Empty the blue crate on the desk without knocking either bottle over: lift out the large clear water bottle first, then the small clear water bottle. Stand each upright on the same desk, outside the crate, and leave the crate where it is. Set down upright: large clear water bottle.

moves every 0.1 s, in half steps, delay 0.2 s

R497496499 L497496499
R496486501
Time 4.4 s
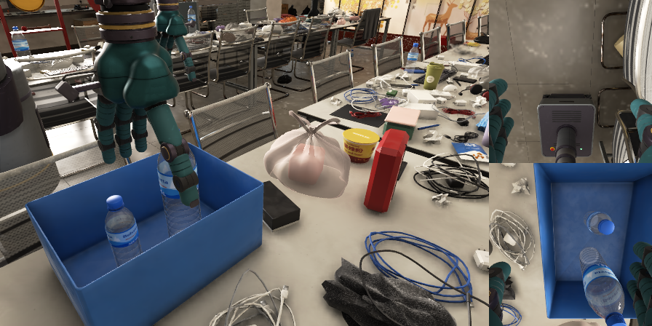C530 R457578385500600500429500571202t500381732i537616735m500616735r463616735e381411406 L424585597500600500571500429202t500620732i537383734m500383734r463383734e339433562

R496470501
R496442501 L496496501
R497416503
R500414527
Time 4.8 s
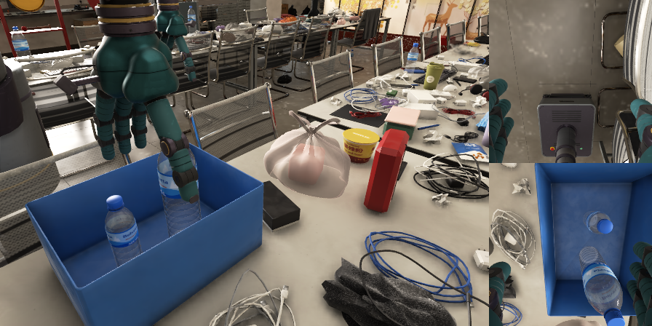C530 R457574385500600500429500571202t500381732i537616735m500616735r463616735e380410407 L424585596500600500570500429202t500620732i537383734m500383734r463383734e339433562

R505432563
R508460594
R510482606
R508496600
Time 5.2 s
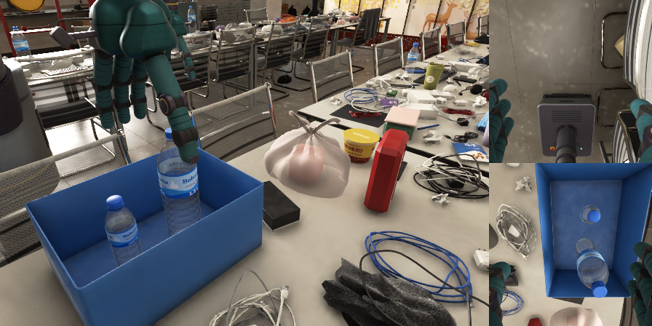C530 R458559393501600500430501571202t500381732i537616735m500616735r463616735e371404414 L423585597500600500571500429202t500620732i537383734m500383734r463383734e339433562

R505500584
R503498564 L496496499
R502498546
R499498525
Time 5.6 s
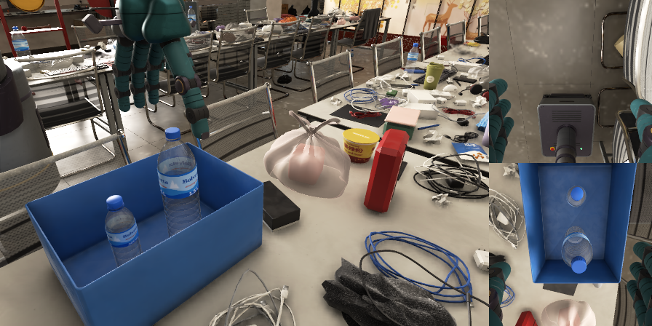C530 R460558412500600499430501571202t500381732i537616735m500616735r463616735e371403416 L424585597500600500570500429202t500620732i537383734m500383734r463383734e339433562

hold
hold
hold
hold
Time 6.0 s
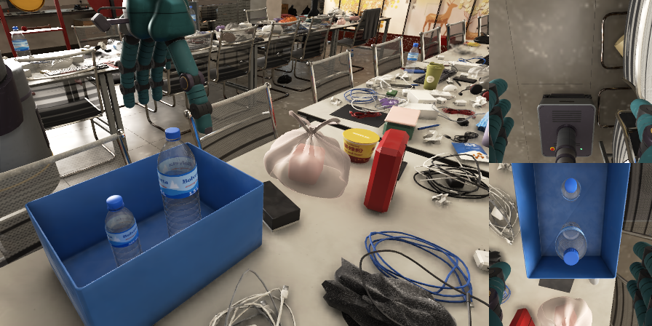C530 R461559417500600499429501571202t500381732i537616735m500616735r463616735e371403417 L424585597500600500571500429202t500620732i537383734m500383734r463383734e339433562

hold
R496494499
R494492500
hold
hold
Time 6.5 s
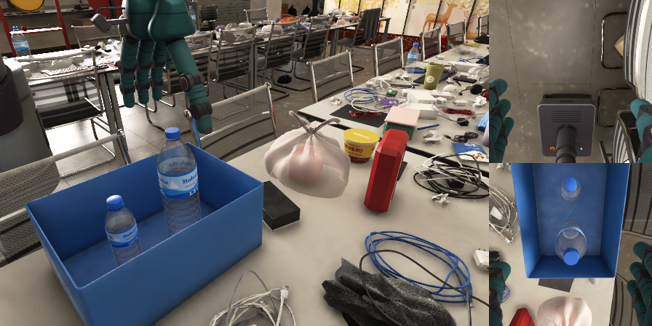C530 R460559417500600500429500571202t500381732i537616735m500616735r463616735e371403417 L424585597500600500571500429202t500620732i537383734m500383734r463383734e339433562

hold
R497510499t500501500i500499500m500499500r500499500
R496528499t500507500i500493500m500493500r500493500
R496554501t500512500i500488500m500488500r500488500
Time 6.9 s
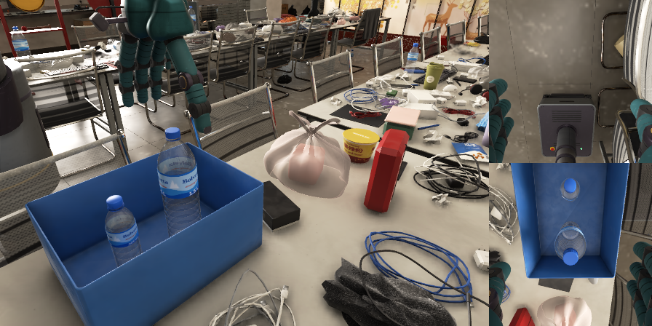C530 R460558417500600500429500571202t500381732i537616735m500616735r463616735e371403417 L424585597500600500570500429202t500620732i537383734m500383734r463383734e339433562

R498570501t500511500i500489500m500489500r500489500
R498584501t500509499i500489499m500489499r500489499
R496592501t500507500i500489500m500489500r500489500
R496592501t500506500i500489500m500489500r500489500e562544470
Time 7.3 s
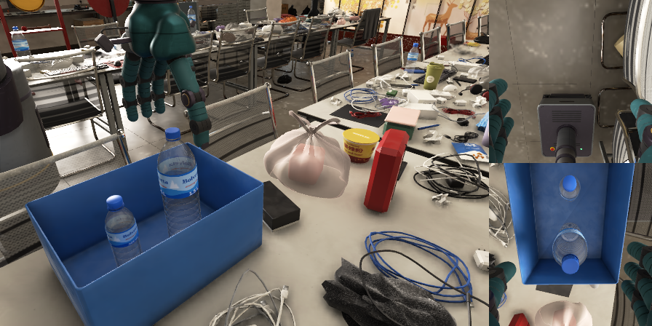C530 R460569417499600500429500571184t500392732i537605735m500605735r463605735e378406414 L424585597500600500570500429202t500620732i537383734m500383734r463383734e339433562

R496588499t500506500i500488500m500488500r500488500
R496574499t500507500i500489500m500489500r500489500
R496558501t500508500i500489500m500489500r500489500
R496538501t500509499i500488500m500488500r500488500
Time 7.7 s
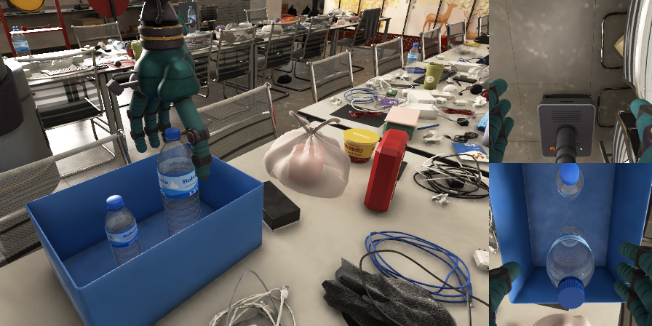C530 R460589417499600500429499571162t500400733i537591735m500591735r463591735e390415408 L424585597500600500570500429202t500620732i537383734m500383734r463383734e339433562

R496524499t500510499i500490500m500490500r500490500
Rt500510499i500495500m500495500r500495500
R497500499t500510500i500497500m500497500r500497500
Rt500511500i500499500m500499500r500499500
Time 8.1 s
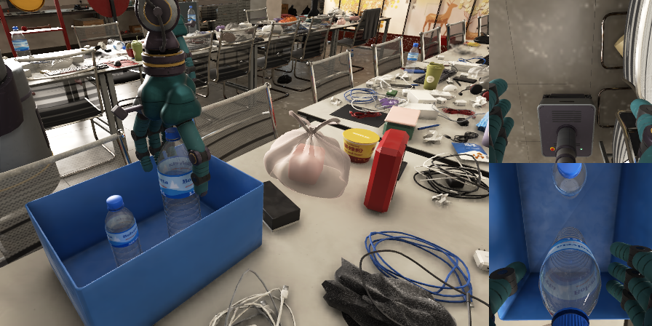C530 R460599417500600500429500571138t500410732i537576735m500576735r463576735e397420406 L424585597500600500570500429202t500620732i537383734m500383734r463383734e339433562

Rt500504501i500496500m500496500r500496500
Rt500501500i500499500m500499500r500499500
Rt500500499
Rt500505500i500498500m500498500r500498500
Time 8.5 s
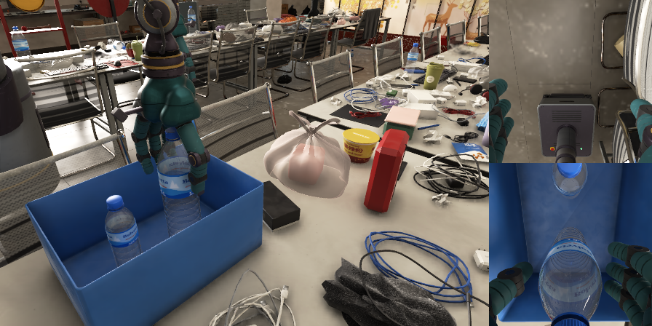C530 R460600417500600500429500571125t500421732i537574735m500574735r463574735e397421406 L424585597500600500570500429202t500620732i537383734m500383734r463383734e339433562

Ri500495500m500495500r500495500
Rt500510500i500490500m500490500r500490500
Rt500511500i500488500m500488500r500488500
Rt500511500i500488500m500488500r500488500
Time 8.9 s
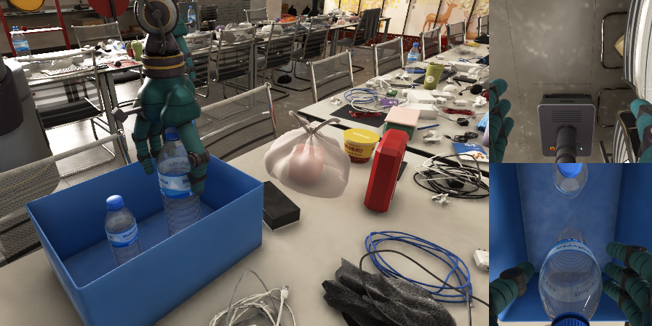C530 R460600417500600500429500571117t500424732i537570735m500570735r463570735e397421406 L424585597500600500570500429202t500620732i537383734m500383734r463383734e339433562

Rt500511500i500488500m500488500r500488500
Rt500512500i500488500m500488500r500488500
Rt500512500i500488500m500488500r500488500
Rt500499500i500488500m500501500r500488500
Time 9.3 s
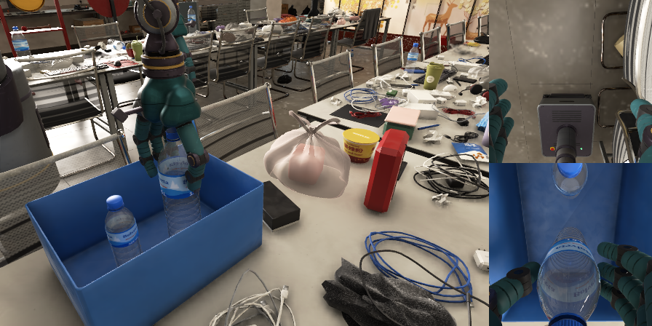C530 R460600417500600500429500571090t500437732i537555735m500555735r463555735e397421406 L424585597500600500570500429202t500620732i537383734m500383734r463383734e339433562

Ri500488500r500488500
Ri500488500m500500499r500488500
Ri500488500r500500499
Rt500506499i500501499m500498499r500501499
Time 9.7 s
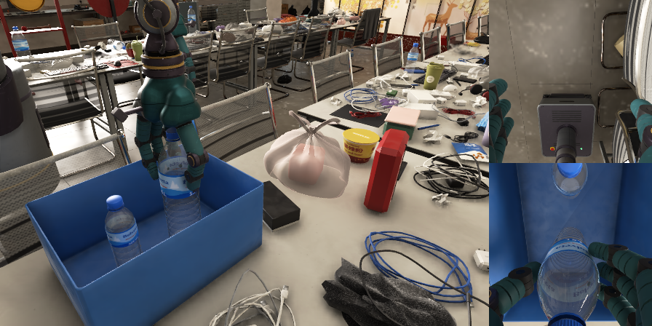C530 R460600417500600500429500571090t500437732i537540735m500555735r463541735e397421406 L424585597500600500570500429202t500620732i537383734m500383734r463383734e339433562

Rt500511499m500496499r500501499
Rt500514498i500501498m500495499r500497499
Rt500510499i500498499
R496486501i500495499m500494500r500494499
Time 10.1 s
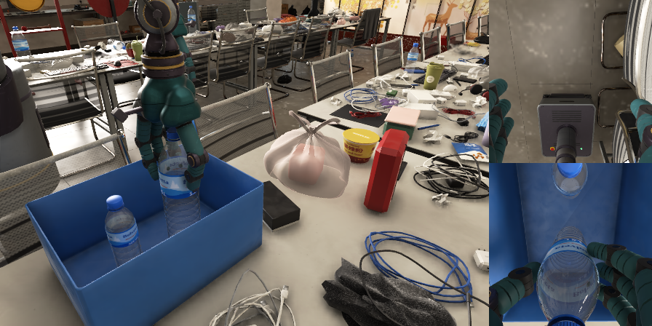C530 R460600417500600500429500571087t500438732i537539735m500554734r463541734e397421406 L424585597500600500570500429202t500620732i537383734m500383734r463383734e339433562

R496472499
R497448499
R498424501
R503404501
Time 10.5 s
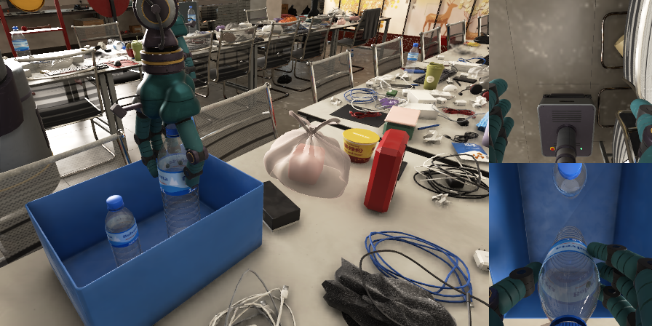C530 R460597417500600500429500571085t500440732i537539734m500554735r463540734e395419407 L424585597500600500570500429202t500620732i537383734m500383734r463383734e339433562

R507390502
R517386501
R525388501
R538392501
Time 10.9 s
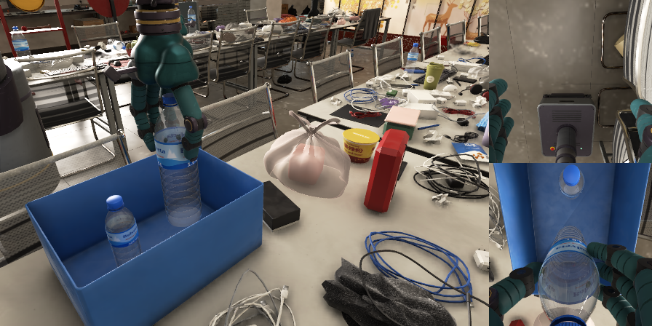C530 R461577417501600500429501571085t500440732i537539734m500553735r463540734e384411411 L423585597500600500570500429202t500620732i537383734m500383734r463383734e339433562

R551398501
R566406503
R578418503
R591432503
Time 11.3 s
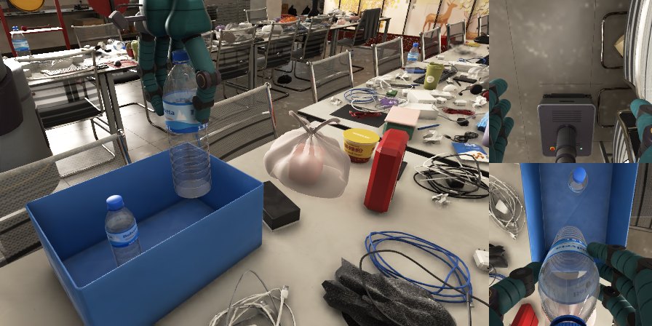C530 R469557417501600500429501571085t500440732i537539734m500553735r463540734e376406415 L424585597500600500570500429202t500620732i537383734m500383734r463383734e339433562

R600448505
R606462505
R608474504e584560480
R610486504
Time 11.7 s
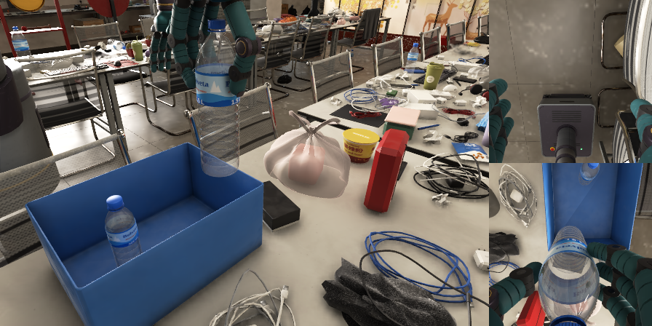C530 R487543418499600500429499571085t500440732i537539734m500553735r463540734e385410413 L424585597500600500570500429202t500620732i537383734m500383734r463383734e339433562

R612494503
R612504505
R612512505
R611524505
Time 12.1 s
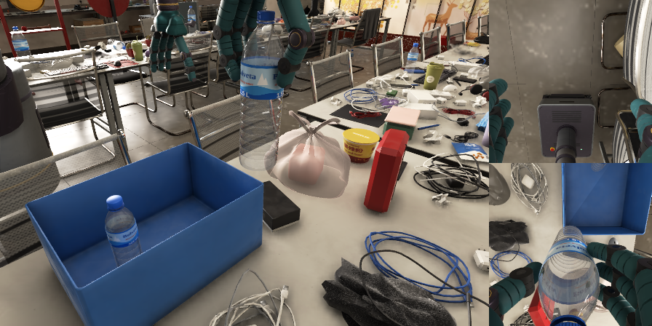C530 R513539419498600501429498571085t500440732i537539734m500553735r463540734e403424410 L424585597500600500570500429202t500620732i537383734m500383734r463383734e339433561

R608534504
R600548505
R594562504
R581578504i500497500m500494499
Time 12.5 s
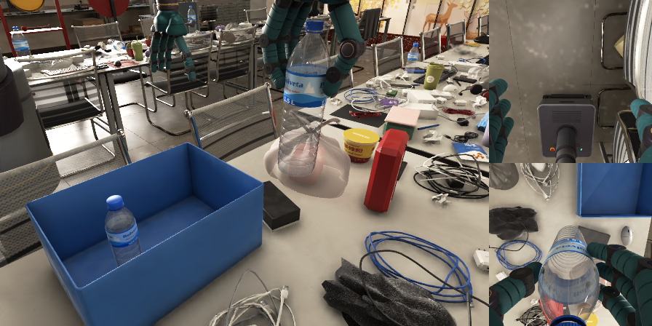C530 R536545420497600501429497571085t500440732i537539734m500553735r463540734e423444413 L424585597500600500570500429202t500620732i537383734m500383734r463383734e339432561

R566590503
R549600502
R534606500
R520610502
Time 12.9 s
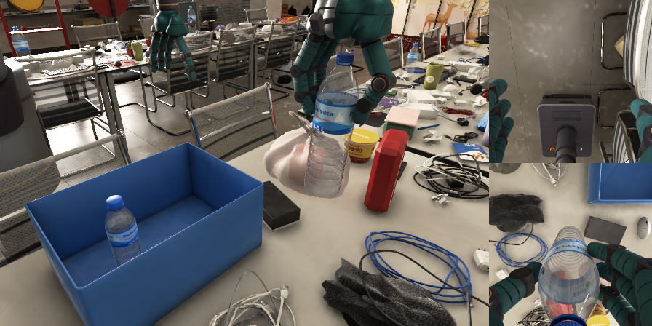C530 R551562420498600501429497571084t500440732i537539735m500553734r463540734e439470421 L424585597500600500570500429202t500620732i537383734m500383734r463383734e339432561

R507610502
R501602502
R498586501
R498564501
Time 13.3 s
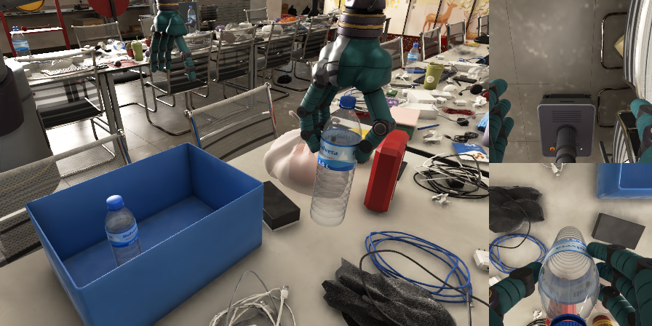C530 R555585421498600500430499571084t500440732i537539735m500553734r463540734e444485423 L424585597500600500570500429202t500620732i537383734m500383734r463383734e339432562

R496544499
R496522499
R494506500
hold
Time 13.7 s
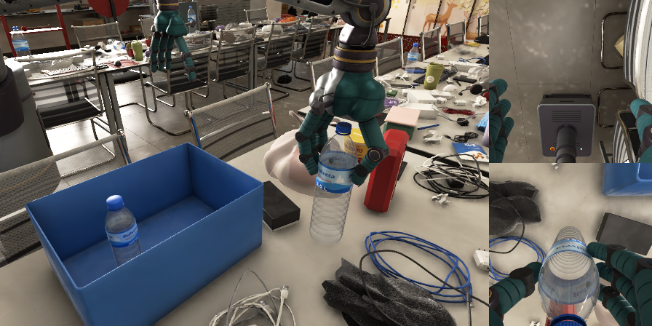C530 R556598421499600500430500571084t500440732i537539735m500553734r463540734e445490422 L424585597500600500570500429202t500620732i537383734m500383734r463383734e339432562

hold
hold
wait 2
R494494502
hold
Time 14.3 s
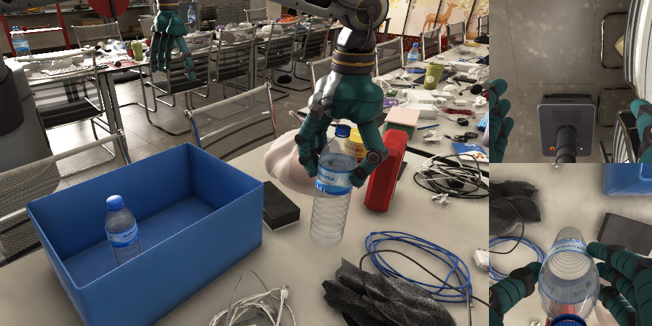C530 R556599421500600500430500571084t500440732i537539735m500553734r463540734e445489421 L424585597500600500570500429202t500620732i537383734m500383734r463383734e339432562

hold
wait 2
R494500500
R494504500
R496508499
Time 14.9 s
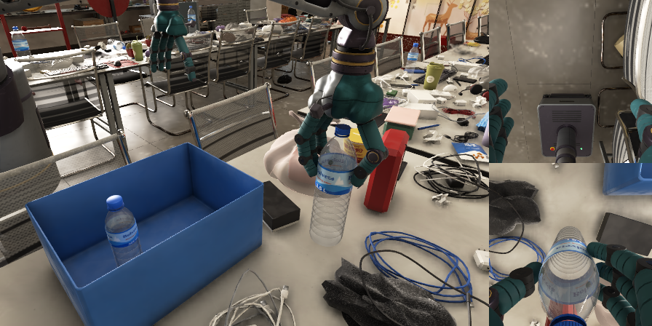C530 R556599421500600500430500571084t500440732i537539735m500553734r463540734e445489421 L424585597500600500570500429202t500620732i537383734m500383734r463383734e339432562

R496506501
R496506501
R494496500
R494494500
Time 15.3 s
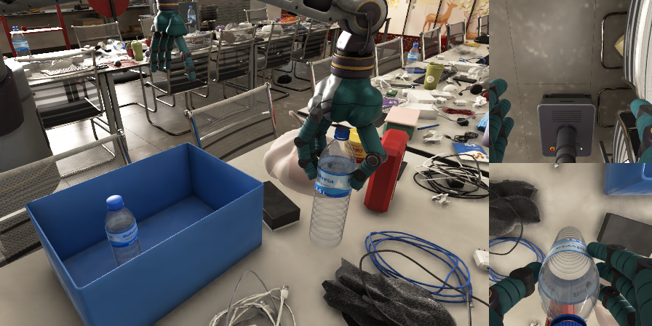C530 R556601421500600500430500571084t500440732i537539735m500553734r463540734e445490421 L424585597500600500570500429202t500620732i537383734m500383734r463383734e339432562

R496496501
hold
hold
hold
